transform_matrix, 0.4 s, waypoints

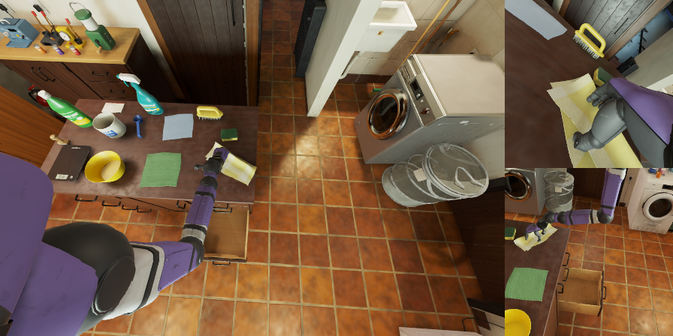R -3 432 612, 0 6 -100, 0 100 6, 64, tips 15 8 122, 21 87 123, 4 87 123, -12 88 119, -28 88 105. Base. Camera 197 56 1476, -2 36 -93, 100 6 0
matrix: -1.000 -0.003 0.004 -0.003 -0.002 0.998 0.063 0.432 -0.005 0.063 -0.998 0.612; gripper: 0.064; thumb: 0.015 0.008 0.122; index: 0.021 0.087 0.123; middle: 0.004 0.087 0.123; ring: -0.012 0.088 0.119; little: -0.028 0.088 0.105
base: 0.000 0.000 0.000

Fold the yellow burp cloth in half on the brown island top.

matrix: -1.000 -0.001 0.004 -0.003 -0.001 0.998 0.064 0.432 -0.004 0.064 -0.998 0.609; little: -0.028 0.088 0.104
